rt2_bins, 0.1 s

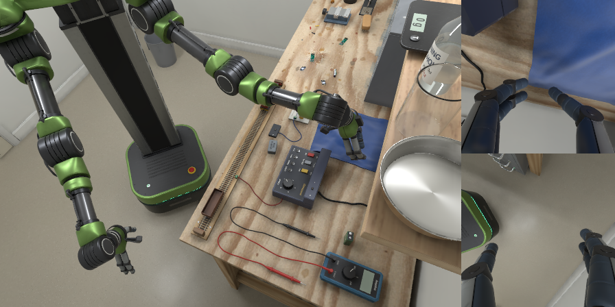R 686 -133 717, 0 0 -100, 97 -26 0, 126, tips 0 -75 146, 12 74 147, -12 74 147. L 730 699 918, 44 32 -84, -74 66 -14, 32, tips 0 25 146, 12 -24 147, -12 -24 147. Camera 1125 213 1741, -55 10 -83, 33 94 -11

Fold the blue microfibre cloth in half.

0 128 128 128 128 128 128 0 128 128 128 128 128 128 128 128 128 124 127 130 129 133 116 191 128 128 128 128 128 128 128 128 128
